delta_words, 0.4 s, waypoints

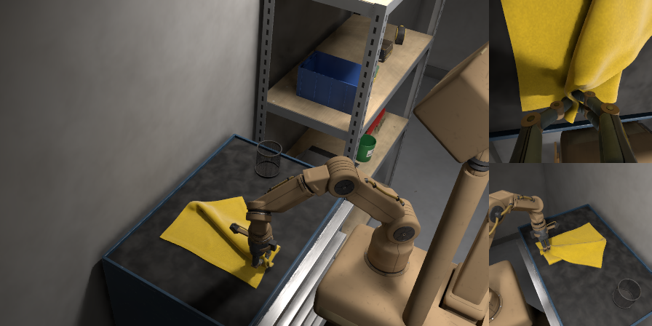R 90 1146 933, 8 98 16, 45 -18 87, 0, tips 0 -5 118, 10 8 122, -10 9 122. Camera 1176, 2 65 76, 100 -4 0

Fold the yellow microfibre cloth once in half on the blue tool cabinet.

R near 1 open 20t500487504i500509501m500508501
